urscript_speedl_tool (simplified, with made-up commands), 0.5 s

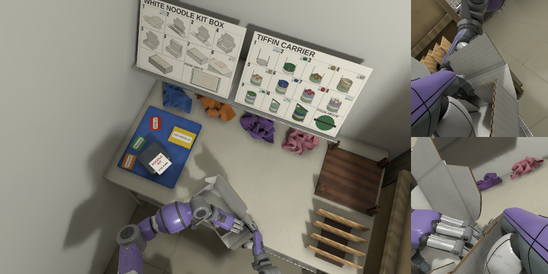R 139 1503 181, -76 50 41, 46 -3 89, 96, tips 11 -12 123, 20 106 124, 4 104 125, -11 104 122. L 81 1513 216, 13 99 7, -91 9 41, 96, tips 15 21 118, 20 -110 118, 4 -115 120, -13 -116 117. Base. Camera 2332, 0 92 39, 100 1 0

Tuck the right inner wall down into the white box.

right: speedl(in_tool([0.000, 0.000, 0.000, 0.00, 0.00, 0.00]), a=5)
right: rq_move(27)
right: set_thumb([0.007, 0.005, 0.001])
right: set_index([0.001, -0.006, 0.002])
right: set_middle([0.000, 0.000, 0.000])
right: set_ring([-0.002, 0.001, -0.001])
left: speedl(in_tool([0.000, 0.009, 0.009, 0.14, 0.01, -0.01]), a=5)
left: rq_move(1)
left: set_thumb([0.000, 0.000, 0.000])
left: set_index([0.004, -0.011, 0.000])
left: set_middle([0.000, 0.000, 0.000])
left: set_ring([0.000, 0.000, 0.000])
set_base([0.000, 0.000, 0.000])
